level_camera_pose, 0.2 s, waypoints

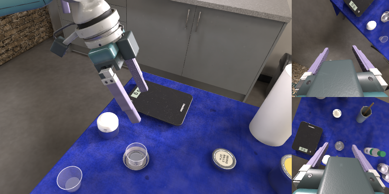R 0 272 289, 41 91 -7, -16 0 -99, 80. L -219 188 589, 0 100 0, 35 0 -94, 80. Camera 499, 4 67 74, 100 -5 0
R500568322541591493484500401080 L445547397500600500535500406080

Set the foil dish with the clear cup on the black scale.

R500571322 L445550397
